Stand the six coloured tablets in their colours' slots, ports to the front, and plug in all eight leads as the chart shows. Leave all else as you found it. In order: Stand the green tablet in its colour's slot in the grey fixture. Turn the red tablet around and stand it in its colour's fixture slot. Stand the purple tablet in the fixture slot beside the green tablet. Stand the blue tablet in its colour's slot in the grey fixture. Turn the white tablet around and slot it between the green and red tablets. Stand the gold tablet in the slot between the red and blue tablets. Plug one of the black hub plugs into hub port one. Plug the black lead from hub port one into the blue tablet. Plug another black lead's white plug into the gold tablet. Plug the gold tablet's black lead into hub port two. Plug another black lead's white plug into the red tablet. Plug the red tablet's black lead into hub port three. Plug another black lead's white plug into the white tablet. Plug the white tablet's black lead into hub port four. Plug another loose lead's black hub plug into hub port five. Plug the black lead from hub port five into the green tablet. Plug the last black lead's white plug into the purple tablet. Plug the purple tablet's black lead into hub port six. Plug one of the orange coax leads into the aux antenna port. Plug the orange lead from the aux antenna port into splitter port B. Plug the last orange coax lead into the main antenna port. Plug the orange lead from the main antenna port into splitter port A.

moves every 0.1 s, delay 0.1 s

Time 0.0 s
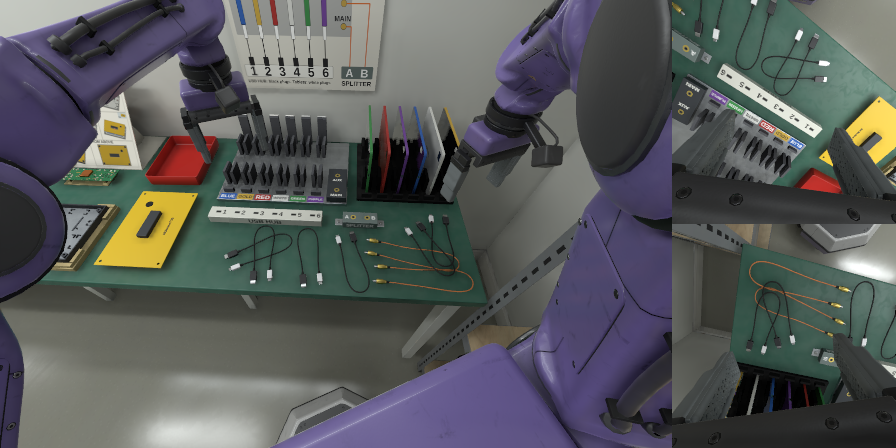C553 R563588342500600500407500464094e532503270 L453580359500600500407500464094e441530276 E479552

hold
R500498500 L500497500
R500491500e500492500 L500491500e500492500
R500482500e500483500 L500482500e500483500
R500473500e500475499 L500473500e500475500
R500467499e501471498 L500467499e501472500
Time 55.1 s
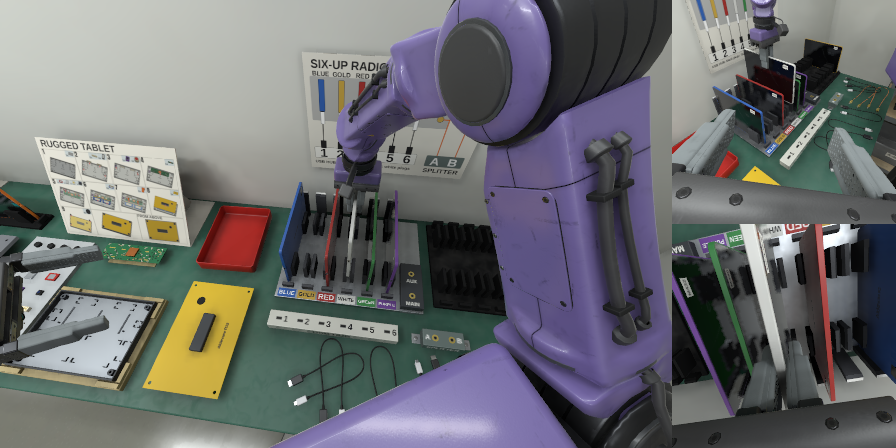C553 R512623360500600500401500513012e530514297 L421583292583533546543517411094e378594188 E479552

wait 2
R500499499
hold
R501500500
R501506502
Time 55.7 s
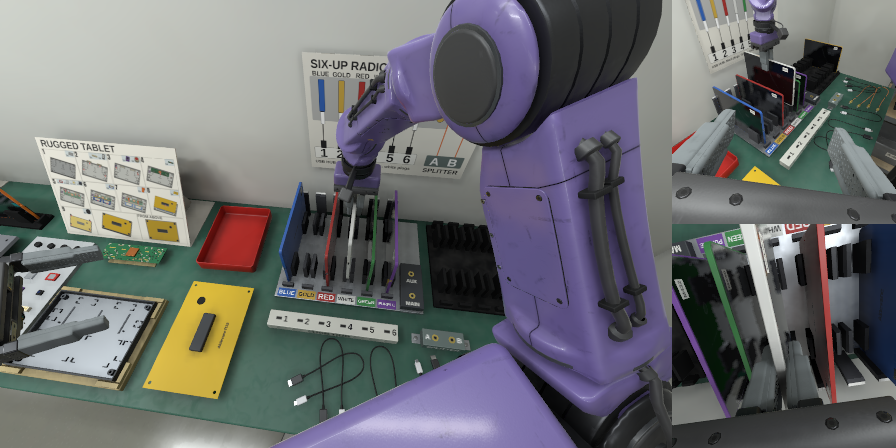C553 R512625360500600500401500513012e530515299 L421583292583533546542517411094e378594188 E479552

R501514504
R501524505501500500500
R500531505
R500534503
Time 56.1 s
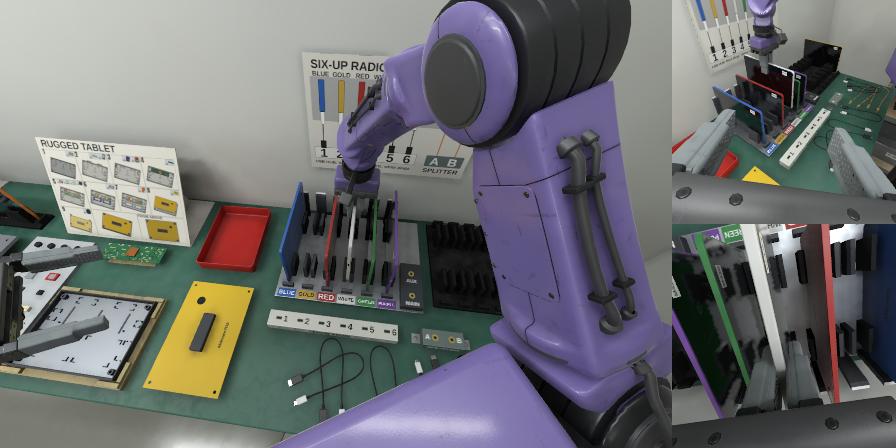C553 R512631362500600501401500513012e529518302 L421583292583533546543517411094e378594188 E479552

R500533501
R500528500
R500522500
R500517500
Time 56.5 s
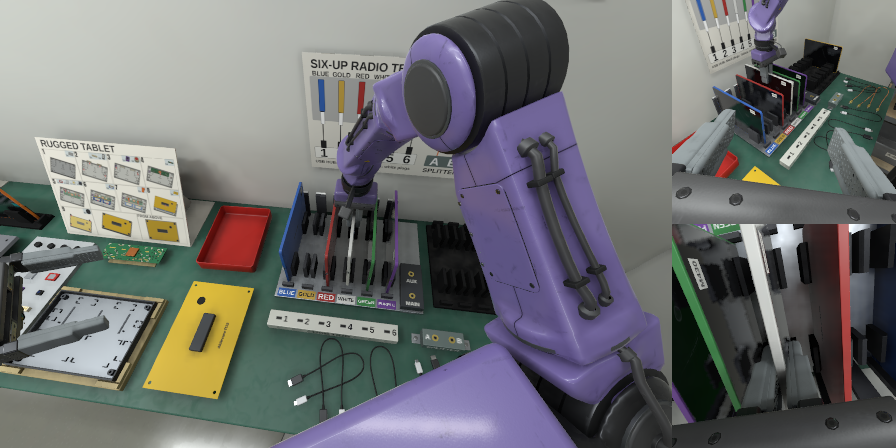C553 R512640362500600501401500513012e528523306 L421583292583533546543517411094e378594188 E479552

R500514500
R500509500
hold
hold
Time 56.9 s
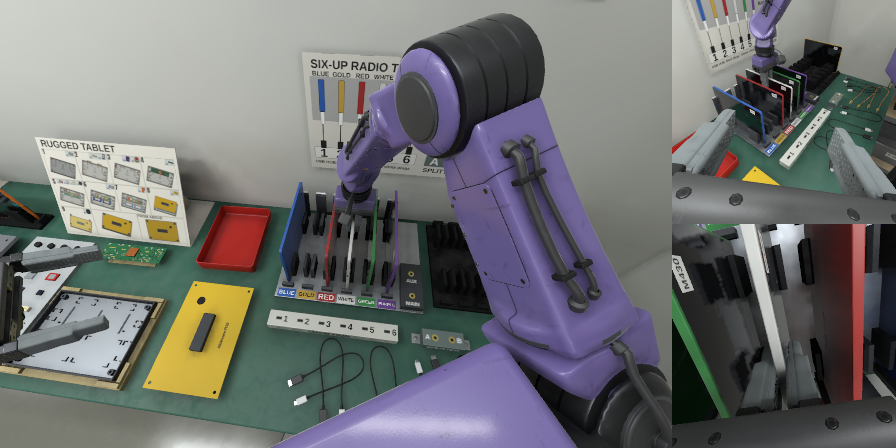C553 R512645362500600501401500513012e527526309 L421583292583533546543517411094e378594188 E479552

hold
R500499499500500500516
R500498499500500500522
R501495500
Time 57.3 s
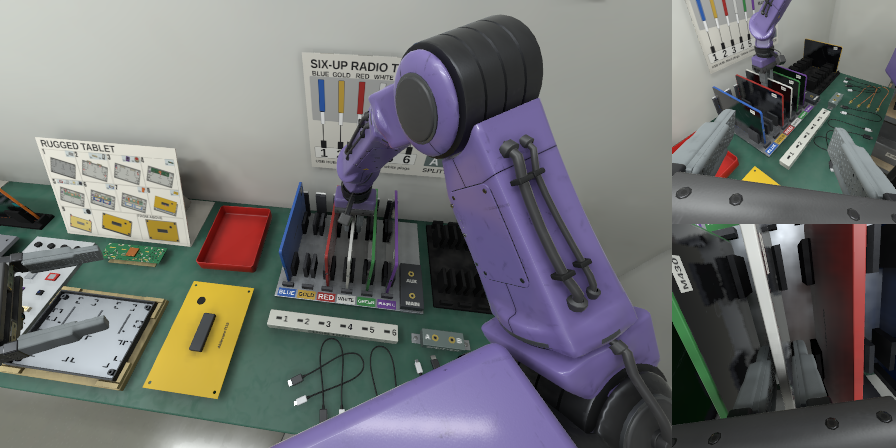C553 R512645362500600501401500513034e527526309 L421583292583533546542517411094e378594188 E479552

R501492500
hold
hold
hold
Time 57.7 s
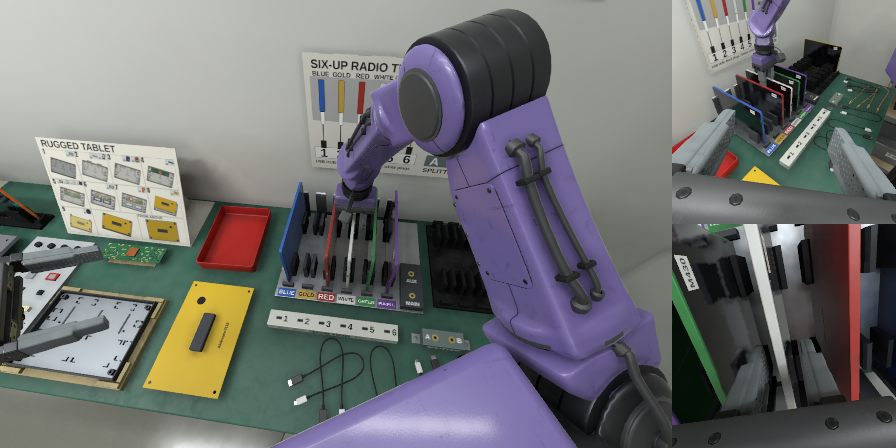C553 R512643362500600501401500513034e527525308 L421583292583533546542517411094e378594188 E479552

hold
hold
R500489500e497494493
R500476500e499488487
R502459500e503478479
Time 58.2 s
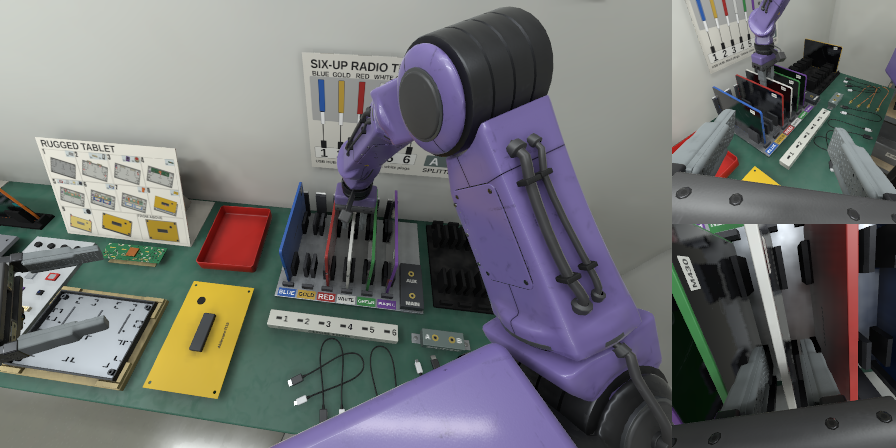C553 R512642362500600501401500513034e527525308 L421583292583533546542517411094e378594188 E479552

R507447498e510472474
R525447496e521469474
R546454493500500500504
R565469491
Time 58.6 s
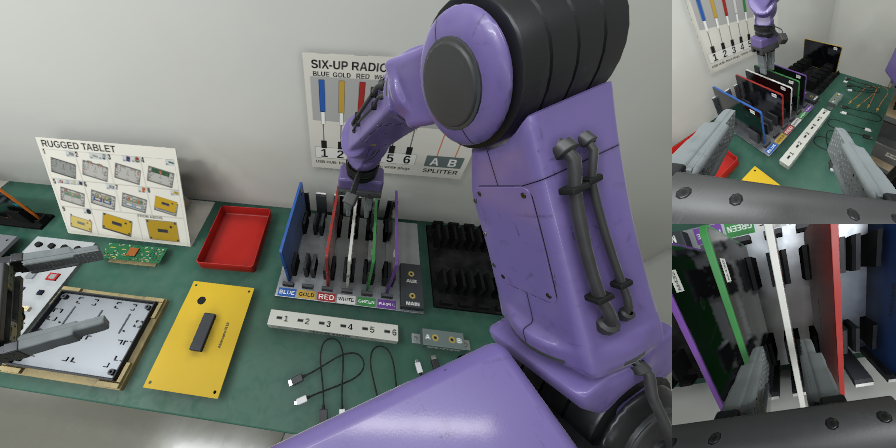C553 R516627362500600502401500513034e530517301 L421584292583533546542517411094e378594188 E479552

R576483489
R582493488
R584499488499500499500
R585502488
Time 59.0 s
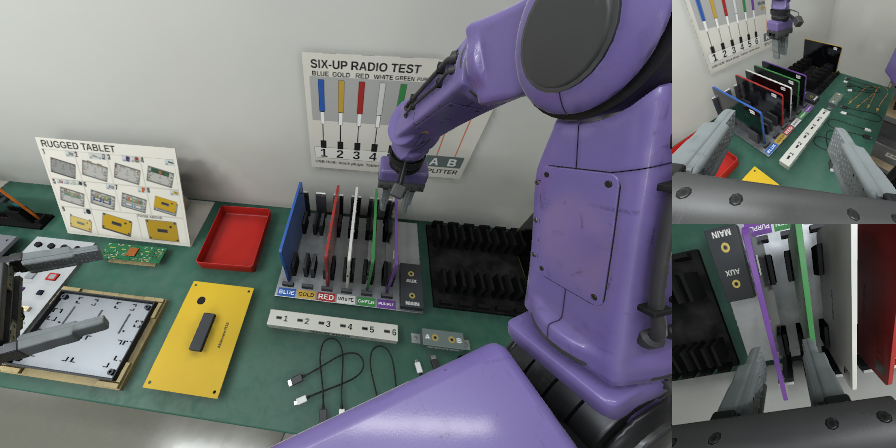C553 R538620359499600502401499513038e542509296 L421583292583533546542517411094e378594188 E479552

R586503488
R587504489
R587504490
R587504489
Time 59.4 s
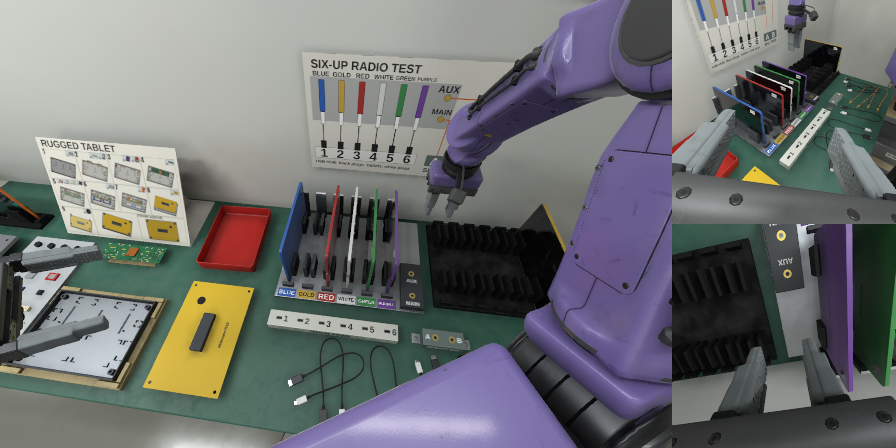C553 R564621356500600501401499513038e556507296 L421583292583533546542517411094e378594188 E479552

R587503487499500499500
R587502486
R587502485499500499504e534508500
R587503486e523510508
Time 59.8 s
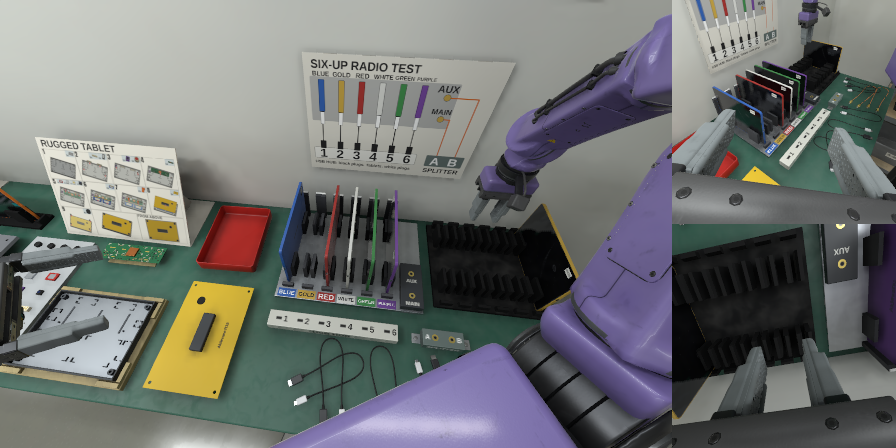C553 R590622352499600501401499513038e570508294 L421583292583533546543517411094e378594188 E479552

R587503486e519513513
R586503487e520516515
R583502489e524519513
R574502490e526519510
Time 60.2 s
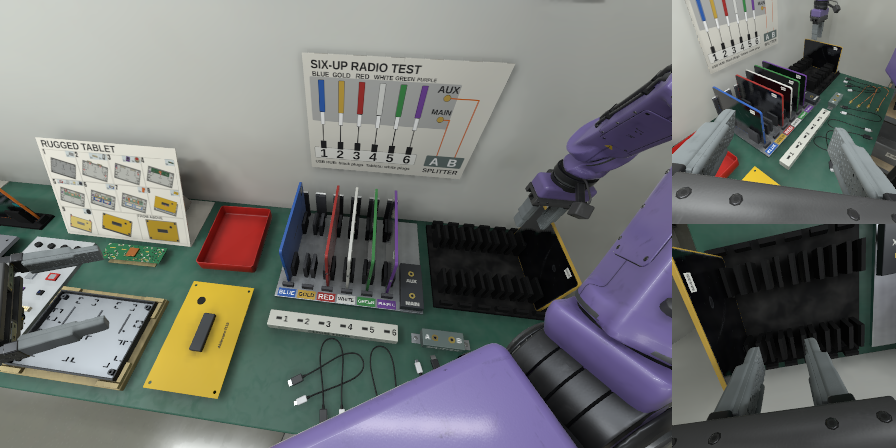C553 R616623348499600500401499513042e578512297 L421584292583533546543517411094e378594188 E479552

R562501492500500499503e523517509
R545501494
R531501496500500499496
hold
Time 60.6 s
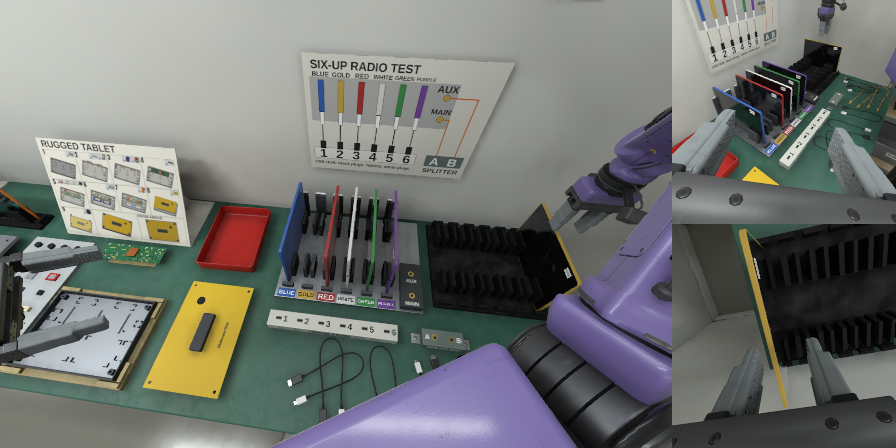C553 R635623345499600500401499513040e586518300 L421583292583533546542517411094e377594188 E479552

R509500499
hold
hold
hold
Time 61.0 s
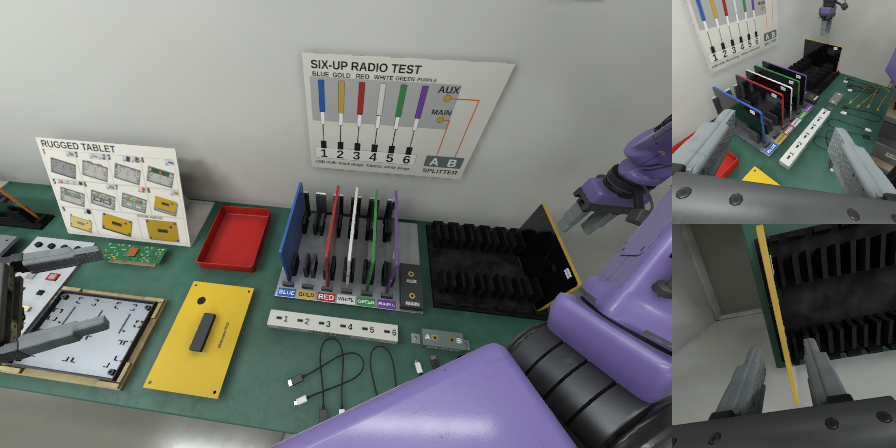C553 R638623345500600500401500513040e587519300 L421584292583533546542517411094e378594188 E479552

hold
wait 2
R500511500500500500503
R501523500500500500494
R501538501
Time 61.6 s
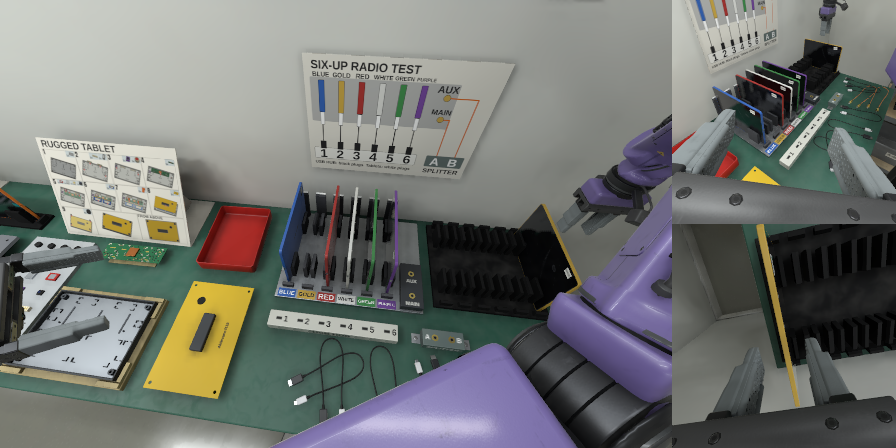C553 R638625345500600500401500513038e587519300 L421584292583533546542517411094e378594188 E479552

R502546502500500500497
R501547502
R500542501
R499532500
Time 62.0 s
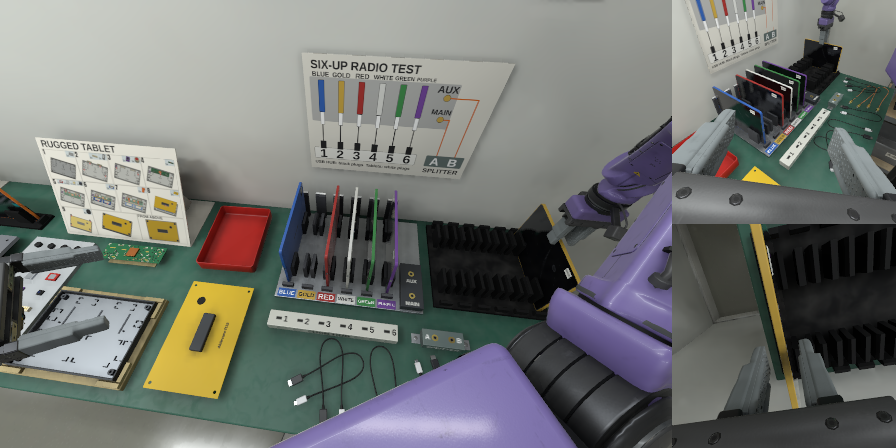C553 R638639346500600500401500513031e592527305 L421584292583533546542517411094e377594188 E479552

R500522499
R500512499
R500506499500500500503
R500502500
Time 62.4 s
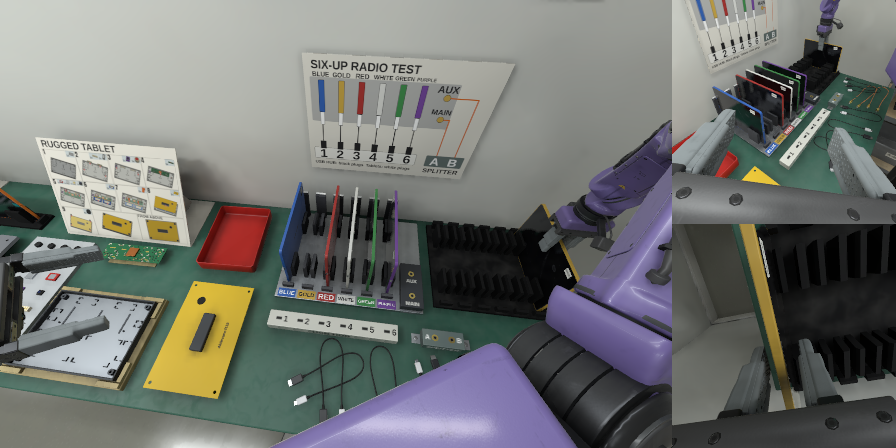C553 R638645346500600500401500513032e594530306 L421584292583533546542517411094e378594188 E479552

R500501500500500500466
hold
hold
hold
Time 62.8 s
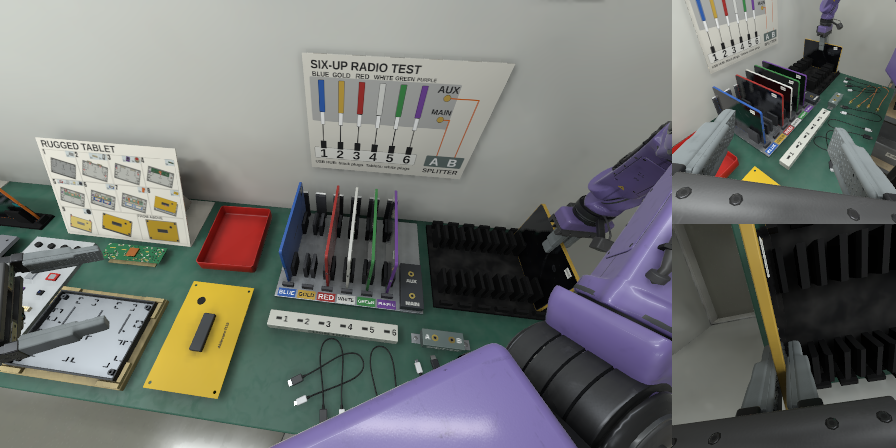C553 R638645346500600500401500513011e594530306 L421584292583533546542517411094e378594188 E479552

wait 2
R499492500
R499483500
R500466500
R500452500
R491439500
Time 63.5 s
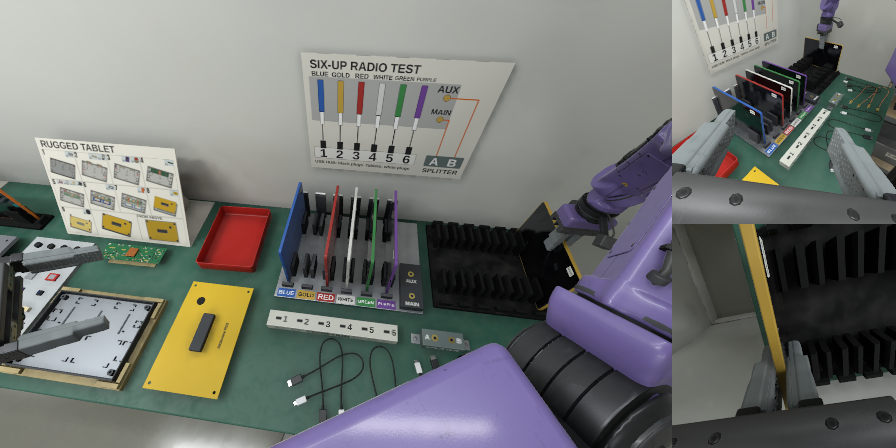C553 R638642345500600500401500513012e593528305 L421583292583533546542517411094e377594188 E479552

R478434501
R459438504
R442445506
R430454507e437469487
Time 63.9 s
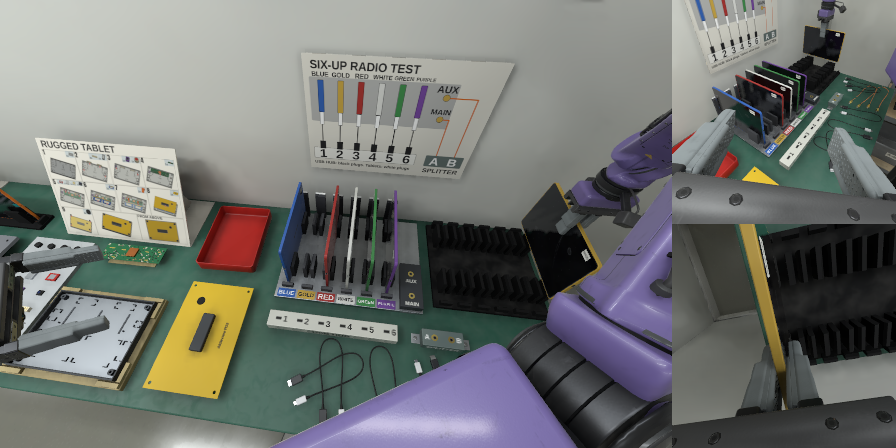C553 R633624346500600500401500514012e585518300 L421583292583533546542517411094e377594188 E479552

R423459506e432474488
R419464507
R418466507
R418468508
